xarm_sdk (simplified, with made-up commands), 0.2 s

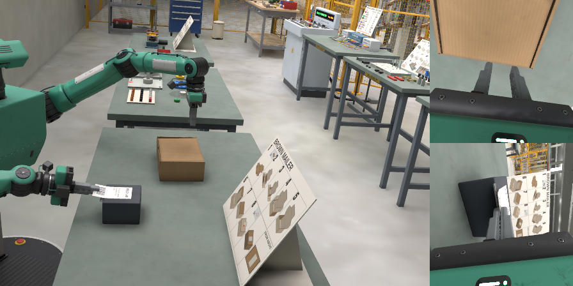R 635 -210 84, 77 60 -20, 16 12 98, 0. L 730 289 182, 0 -1 -100, -51 86 -1, 30. Base. Camera 1381 -1277 760, -31 88 -36, 93 36 8
right.set_servo_cartesian([635.1, -210.2, 83.6, 101.6, -0.3, 127.9])
right.set_gripper_position(0)
left.set_servo_cartesian([729.5, 288.6, 181.9, -179.7, -0.1, -149.6])
left.set_gripper_position(236)
base.move(0.0, 0.0, 0.0)

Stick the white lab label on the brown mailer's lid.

right.set_servo_cartesian([630.7, -214.1, 106.3, 101.8, 0.0, 128.0])
left.set_servo_cartesian([729.2, 288.5, 182.3, -179.7, -0.1, -149.6])
base.move(-0.1, -0.1, 0.0)
